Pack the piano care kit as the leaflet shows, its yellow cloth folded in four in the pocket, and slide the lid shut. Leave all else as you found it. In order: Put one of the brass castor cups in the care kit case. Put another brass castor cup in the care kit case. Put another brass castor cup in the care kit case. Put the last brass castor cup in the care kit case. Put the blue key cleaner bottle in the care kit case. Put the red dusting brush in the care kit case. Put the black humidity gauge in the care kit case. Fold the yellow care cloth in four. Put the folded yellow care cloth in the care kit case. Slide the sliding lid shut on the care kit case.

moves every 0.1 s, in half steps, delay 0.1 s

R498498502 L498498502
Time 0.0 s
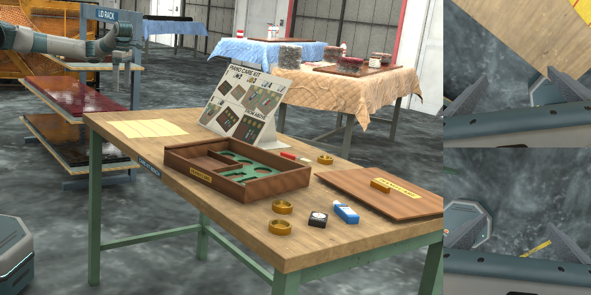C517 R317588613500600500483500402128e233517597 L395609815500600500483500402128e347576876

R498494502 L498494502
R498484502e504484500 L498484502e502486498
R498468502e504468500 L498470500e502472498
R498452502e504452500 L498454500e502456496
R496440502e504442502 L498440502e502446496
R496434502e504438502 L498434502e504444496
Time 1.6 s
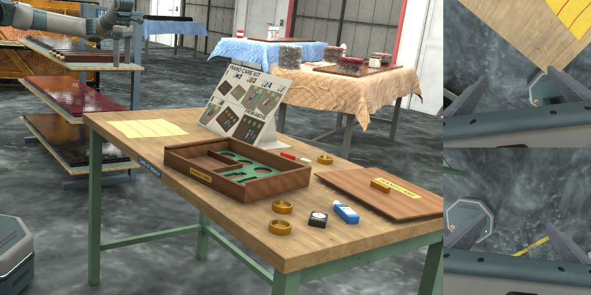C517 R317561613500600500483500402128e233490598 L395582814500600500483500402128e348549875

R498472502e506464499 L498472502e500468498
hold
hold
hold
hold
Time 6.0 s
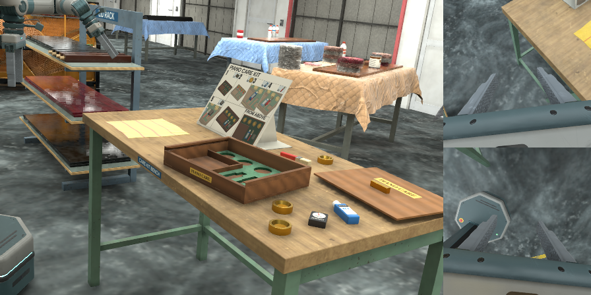C517 R325589687500600500512500401085e298474622 L380577853562579505508500400085e287525918

B505494502
B507491504
B510487505
R498500496 B513484506
B516481507
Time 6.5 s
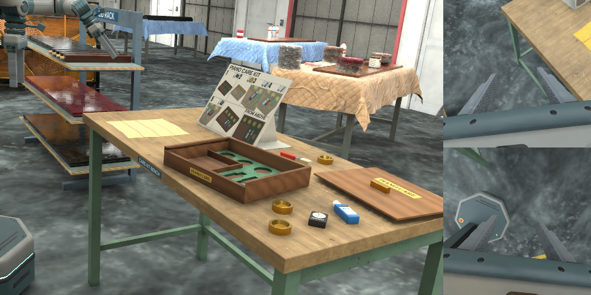C517 R328589684500600500513499401085e302474618 L381577851562579506509500400085e288526914

B517478508
B520474509
B522472511
B525469512
B527466512
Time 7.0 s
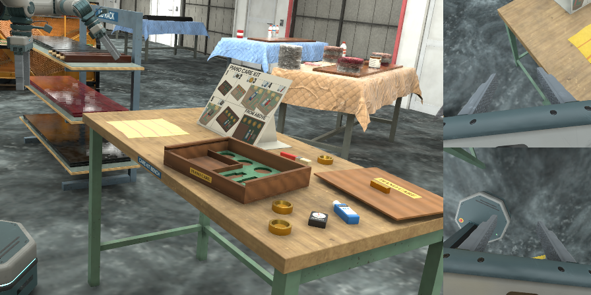C517 R338589673500600500516500401085e314474607 L386577842561578508513500401085e291525902

B529463513
B531461515
B533459516
B535457516
B537454517
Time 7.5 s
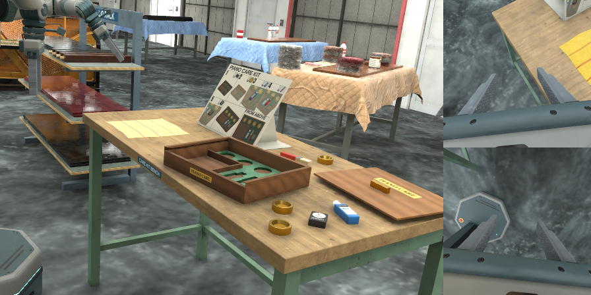C517 R355589656500600500521500402085e334474589 L394577827561578511518500402085e296525882

B539452518
B541451519
B542449519
B543447520
B544446521
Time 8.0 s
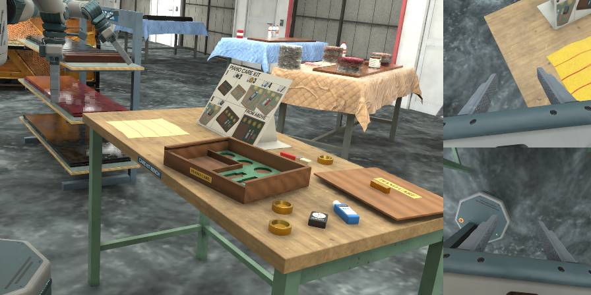C517 R376589638500600500527500404085e363474567 L404577811560578515524500403085e304525857

B545444521
B546443521
B547442522
B547442522
B547441522
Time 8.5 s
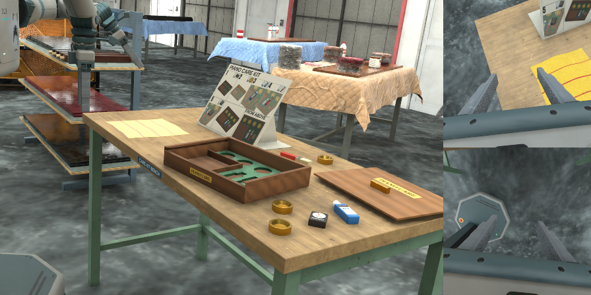C517 R407589614500600500535500406085e397474544 L421577789559578520532500405085e315525829

B548441522
B549441523
B549441523
B548441522
L498498498 B548441522
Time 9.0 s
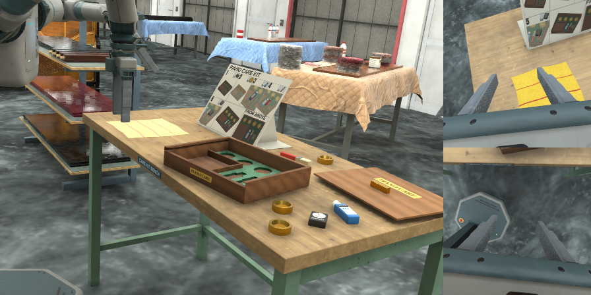C517 R440589594500600500543500410085e435474523 L438577769557578525540500408085e330525800

B548441522
B547442522
B546443521
B545444521
B545445521
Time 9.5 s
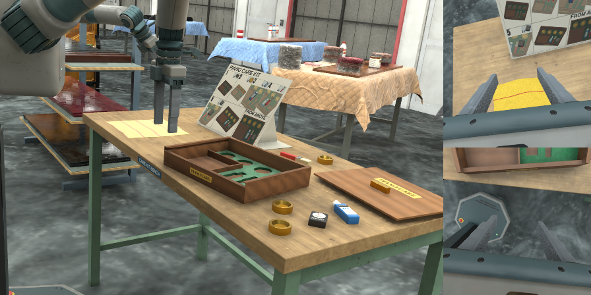C517 R473589576500600500550500414085e474474506 L457577751554579530547500412085e346525773

B544447520
B542448519
B540449519
B539451519
B538454518
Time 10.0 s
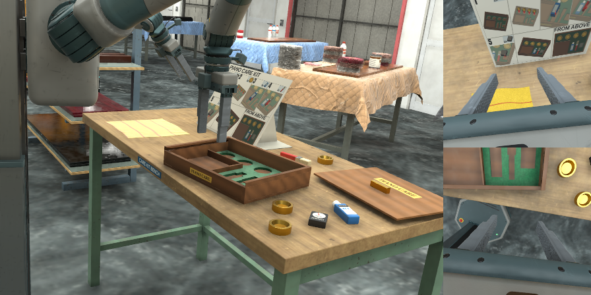C517 R505589563500600500557500418085e511474493 L476577736552579533554500416085e363525749

B536456517
B534458516
B532460515
B530462514
B528465513
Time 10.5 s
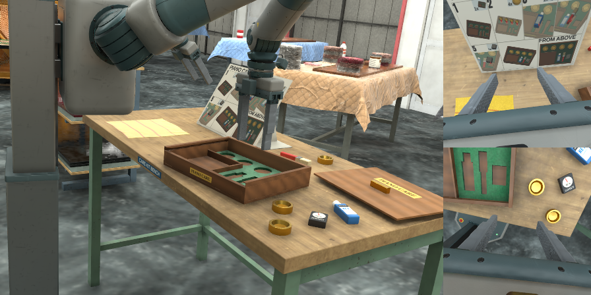C517 R531589554500600500562500421085e542474484 L492577724550579537559500419085e379525731

B526468512
B524471511
B521473510
B518476509
B516480507
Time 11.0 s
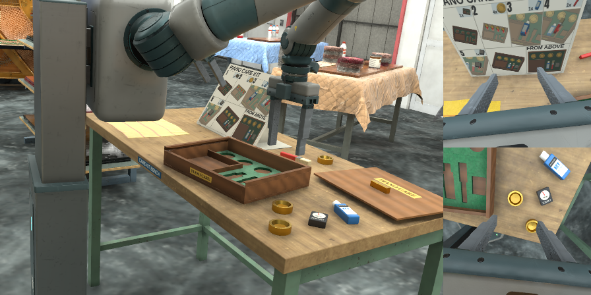C517 R551589548500600500565500424085e565474479 L503577717548579539563500422085e390525719

B514483506
B511486505
B508489504
B506492503
B504496502
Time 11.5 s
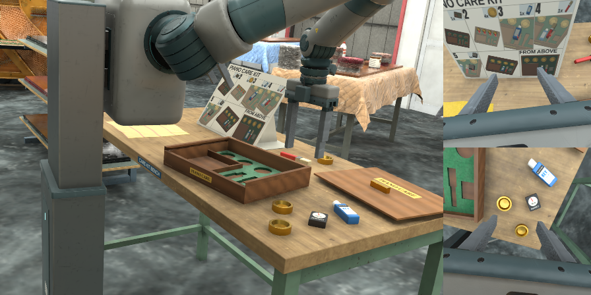C517 R560589546500600500567500426085e576474477 L509577713547579540564500423085e397525713

hold
hold
hold
hold
hold
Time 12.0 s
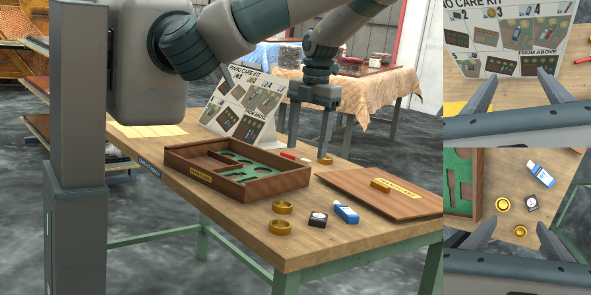C517 R562589546500600500567500426085e578474477 L510577713547579540565500424085e397525712

hold
Re509522491
Re518546478
Re525568468
Re525576466
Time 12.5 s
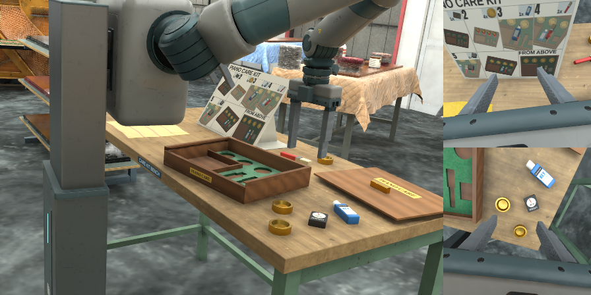C517 R562589546500600500567499426085e579477475 L510577713547579540564500424085e397525712

Re523578470
Re521578474
Re518574478
Re516566481
hold
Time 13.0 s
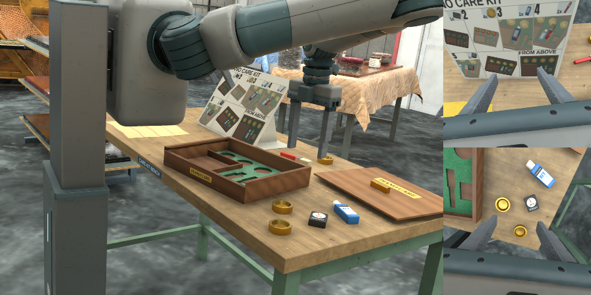C517 R562589546500600500567500426085e584493469 L510577713547579540564500424085e397526712

hold
hold
hold
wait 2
R496498496500504502500
R495498493502508504500
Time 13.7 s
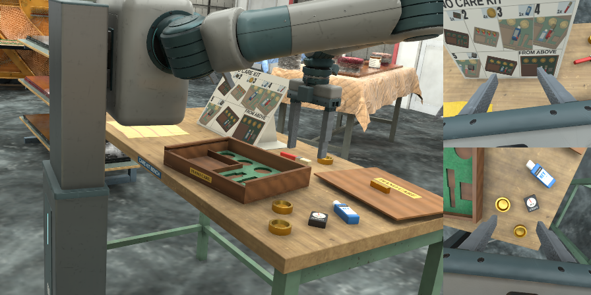C517 R562589546500600500567500426085e585498467 L510577713547579540564500424085e397525712

R493498491501514506500e495498487
R489498489503520508500e490490483
R487496487503526510500e488488479
R485494487505532513500e483484472
R483494484505536515500e481484470
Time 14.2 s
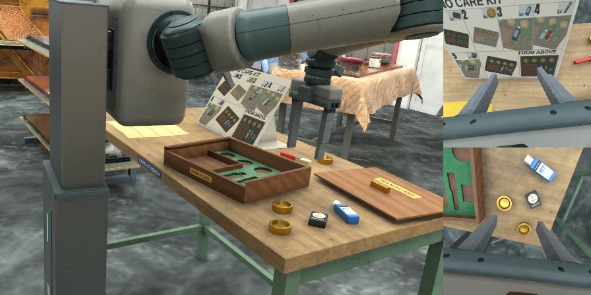C517 R561589544496600501560503420085e583496464 L510577713547579540564500424085e397525712

R483492486504542516500e479484466
R481490488506548519500e476484462
R479488490506554521500e474486457
R479484492508558525500e470486453
R478482496510564527500e467488449
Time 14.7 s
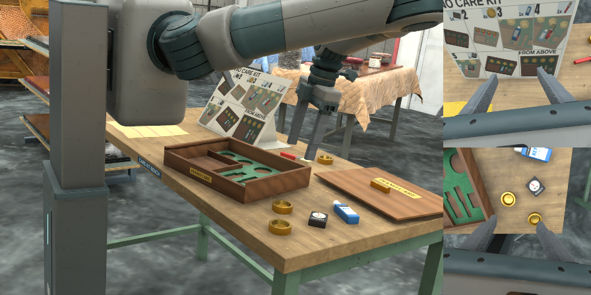C517 R557587542486599507532512406085e578493456 L510577713547579540564500424085e397526712

R482478502511570529500e463488446
R485474509513576533500e459492444
R491470513513580537500e457496442
R496464518514584540500e453502439
R506460525516588544500e454506437
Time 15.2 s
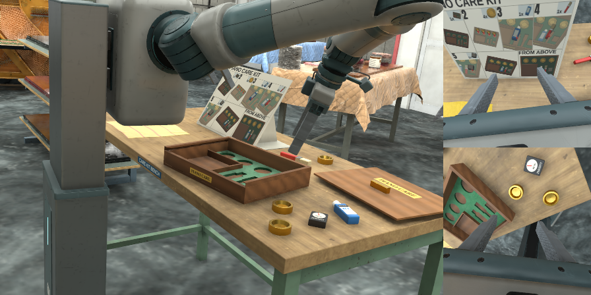C517 R553582543472592528472520406085e570491444 L510577713547579540564500424085e397525712

R513454527520590548500e450512435
R525450531521594552500e450518435
R537446530525596557500e448526437
R550442527526598563500e448532439
R564440524530598567500e448538439
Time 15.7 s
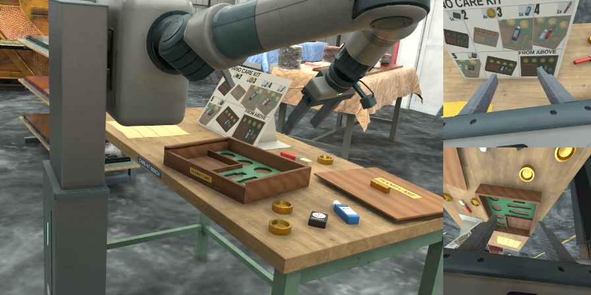C517 R557572549472575561414508450085e559493430 L510577713547579540564500424085e397525712

R577440517531598571500e451546445
R587444510535598576500e451556443
R597450499538596582500e456562452
R603458490540594586500e460570456
R611470478544590591500e465574463
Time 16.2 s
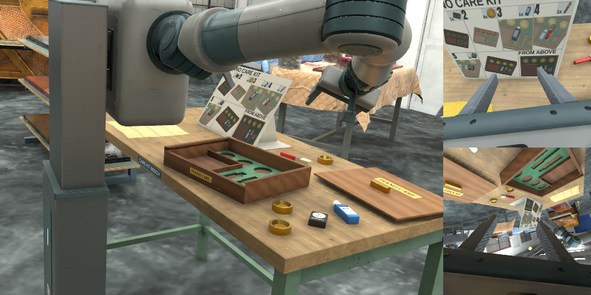C517 R574560553495546589410459516085e548503418 L510577713547579540564500424085e398525712

R611484470545588593500e469582467
R610502462549584597500
R604520460551580599500
R596538459551578599500
R586560460551574601500e496588498 Le502500500
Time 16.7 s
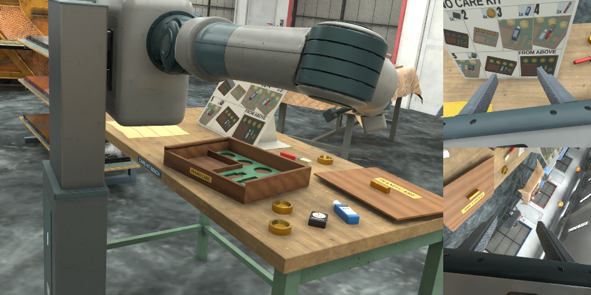C517 R598558547532524592480407531085e541521411 L510577713547579540564500424085e398526712

R574576465549570601500e502592504
R561588474549566601500e509596513
R545594486547564599500e520594524
R526592502542558592500e527590533
R508588519536552588500e534588541
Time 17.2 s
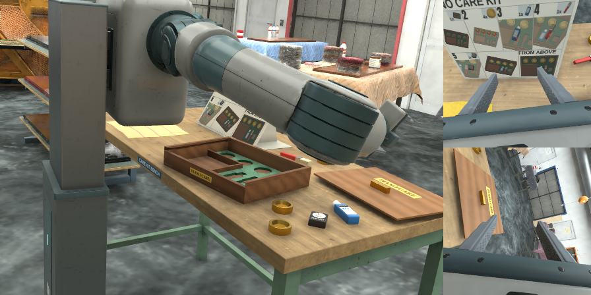C517 R615574540558527577557419486085e542540412 L510577713547579540564500424085e398525712

R489586535530546583500e541586550
R470584545525540581500e547578559
R453582556519536578500e554570565
R436578560511530575500e558562572
R422572561503524573500e559552576
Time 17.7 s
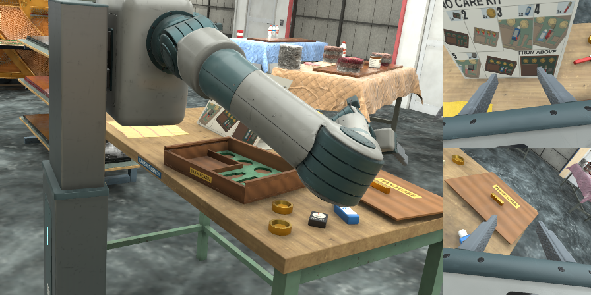C517 R612593548559549564581473447085e550558422 L510577713547579540565500424085e398526712

R410564560497520570500e561544580
R400556555492516566500e561534582
R395548548486512559500e562524584
R394538538481508552500e561516582
R397530526478506546500e559506582
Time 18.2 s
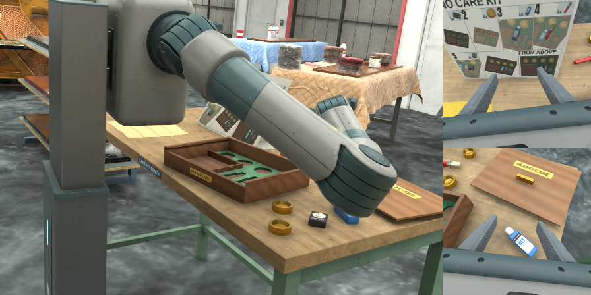C517 R594607561536575556574513434085e563567439 L510577713547579540565500424085e398525712

R400522517474504542500e555502581
R405516507471502535500e553496579
R412510498469500531500e549492577
R421504488467498525500e545488573
R429500481468498521500e542484568
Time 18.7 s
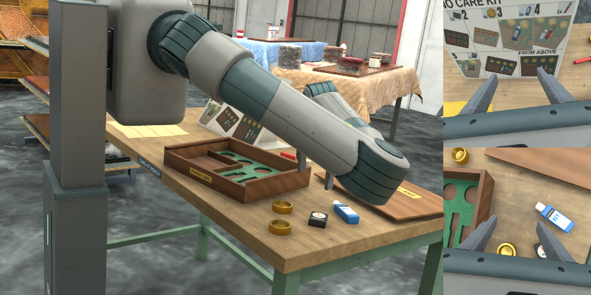C517 R572612565513591539566521428085e574568456 L510577713547579540565500424085e398525712

R440496476470498515500e534484563
R448492475471498511500e533482559
R458490474473496508500e529480555
R464490473473496506500
R472490473478496504500
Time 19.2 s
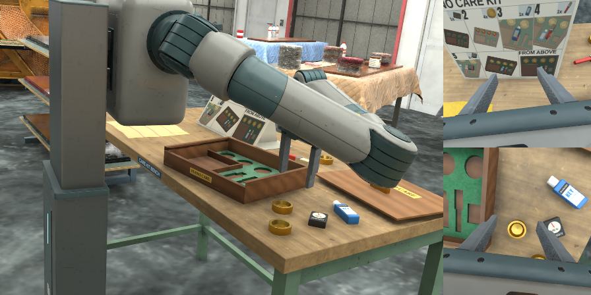C517 R560612560502598517565512425085e582564469 L510577713547579540565500424085e397525712

R478488476480498502500
R484490478484498502500
R488490483486498501500e514484523
R491492485490498501500
R493494489494500499500
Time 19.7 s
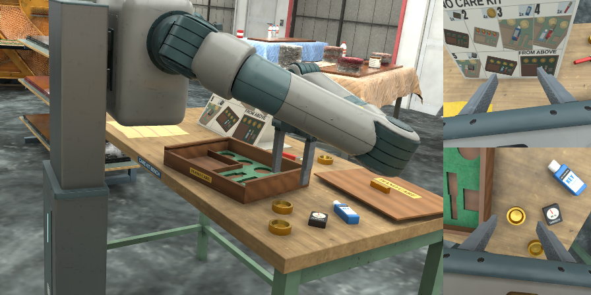C517 R555610556500600504567503425085e585561477 L510577713547579540564500424085e397525712

R497498494496500500500
hold
hold
R498498498
hold
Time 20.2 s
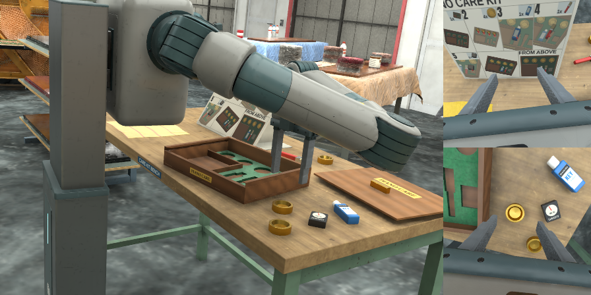C517 R554609555500600500567500426085e586560479 L510577713547579540564500424085e397525712

L498498496500500500490
L505500488498500502500
L516506477498500504500
L531512465495500508500
L543518454493500509500
L552522441489498511500
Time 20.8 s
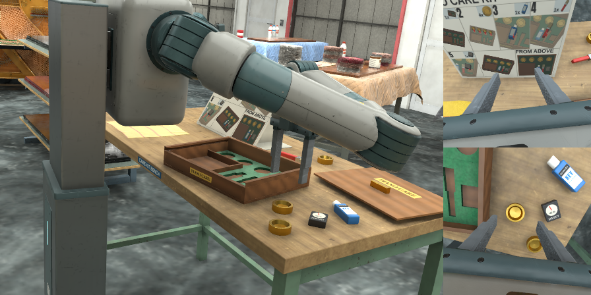C517 R554609555500600500567500426085e586560479 L513578710546580539564500424075e402528714

L559526429487498513500
L564530422487498515500
L568534418486500517500
L568536416486500517500e646542502
L570536416486500517500e647536492
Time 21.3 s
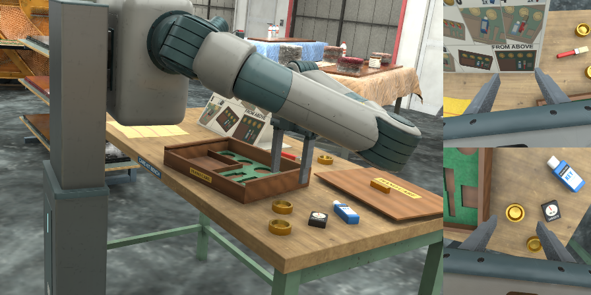C517 R554609555500600500567500426085e586560479 L525585696537588531565500424075e429537718

L568534416486500517500
L568534416486500517500
L566534418486498517500
L566534418486498517500
L568534418487498515500
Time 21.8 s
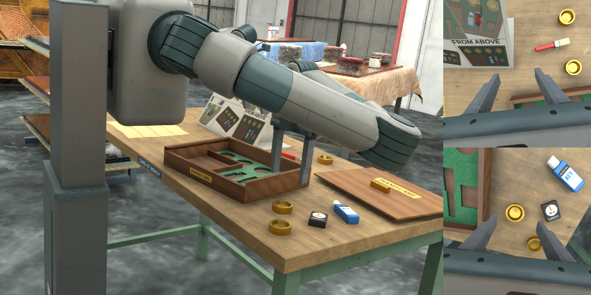C517 R554609555500600500567500426085e586560479 L541593678525594522566500425075e458545715

L570532418487500515500
L570532418485500515500
L570532416485500515500e606520446
L568532414485498515500
L568530414487500515500e598506441
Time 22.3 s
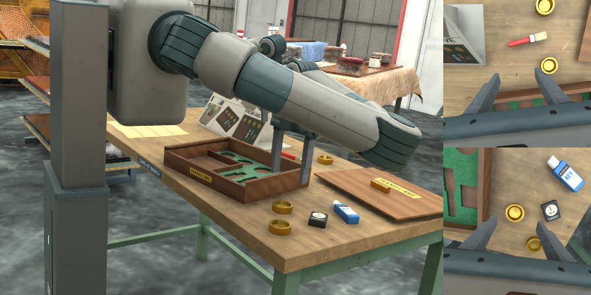C517 R554609555500600500567500426085e586560479 L556601661512599511566500425075e483551705

L561526423489500513500e587492446
L552522435489500511500e573488453
L541518448491498509500
L532512459491500507500
L521508472
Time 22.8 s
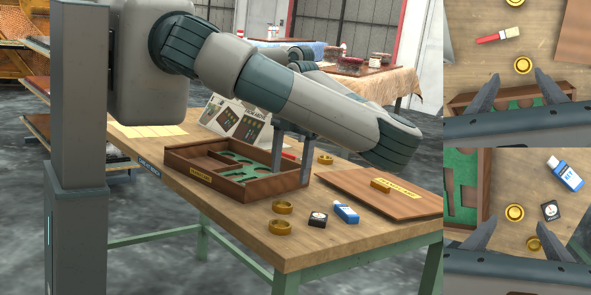C517 R555609554500600500567500426085e586560479 L569607645502600503567501426075e501551694

hold
hold
hold
hold
hold
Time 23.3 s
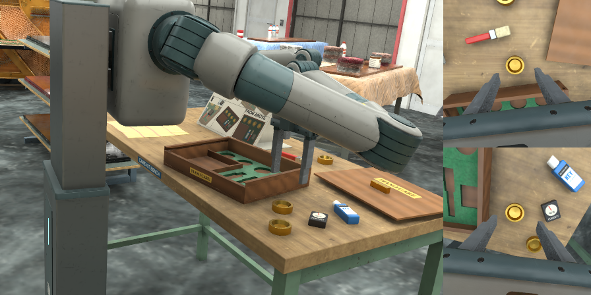C517 R554609555500600500567500426085e586560479 L572608642500600500567500425075e504552691

hold
L498498502
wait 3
R498508500500500500490e501498494
R498520502e500496496
R498536502e501494492
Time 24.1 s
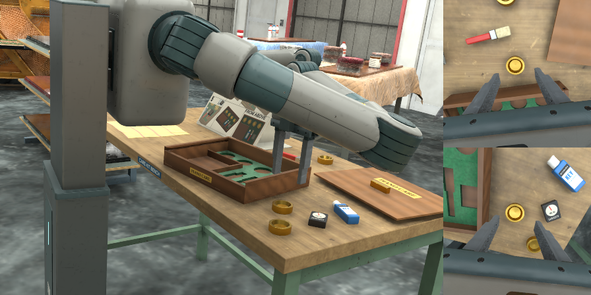C517 R554610555500600500567500426076e586560479 L572608642500600500567500425075e504552691

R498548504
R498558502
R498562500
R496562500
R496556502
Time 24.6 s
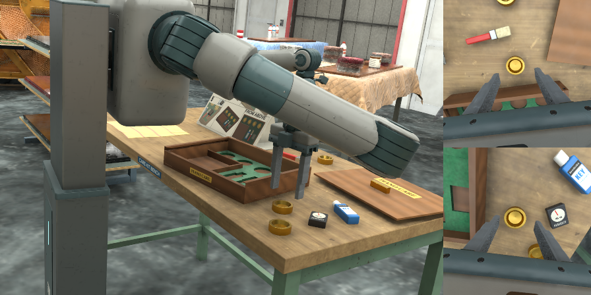C517 R555622555500600499567500426075e585563477 L572608642500600500567500425075e504552691

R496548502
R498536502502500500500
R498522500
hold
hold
